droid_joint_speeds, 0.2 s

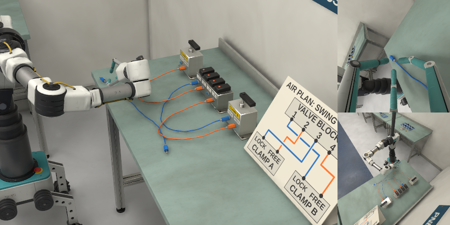R joints 108 80 -110 99 -30 77 -96, 470 -222 939, -15 85 -51, 9 -50 -86, 28, tips 0 -20 199, 17 10 200, -18 10 200. Torso joints 217. Base. Camera 64 -1983 1947, 29 78 -56, 93 -36 -1

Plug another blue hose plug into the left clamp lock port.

[-0.17, -0.04, -0.03, 0.07, 0.11, -0.08, -0.16, 0.84, 0.000, 0.000, 0.000, 0.000, 0.000, 0.000, 0.000, 0.000, 0.000, 0.000, 0.000, 0.000, 0.00]
